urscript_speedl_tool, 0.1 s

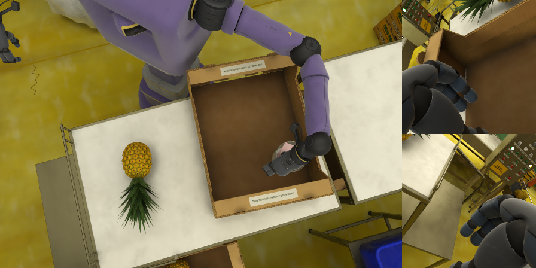R -629 995 470, -1 100 0, -1 0 -100, 34, tips 17 15 106, 26 65 107, 7 65 107. L 252 1062 98, 6 100 4, 79 -7 60, 34, tips 17 -15 106, 26 -65 106, 7 -65 106. Camera 1228, 0 98 18, 100 0 0

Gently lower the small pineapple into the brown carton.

speedl(in_tool([0.000, 0.000, 0.000, 0.00, 0.00, 0.00]), a=5) # right
rq_move(149) # right
set_thumb([0.000, 0.000, 0.000]) # right
set_index([0.000, 0.000, 0.000]) # right
set_middle([0.000, 0.000, 0.000]) # right
speedl(in_tool([0.136, -0.179, -0.040, 0.06, -0.04, 0.29]), a=5) # left
rq_move(151) # left
set_thumb([0.000, 0.000, 0.000]) # left
set_index([0.000, 0.000, 0.000]) # left
set_middle([0.000, 0.000, 0.000]) # left
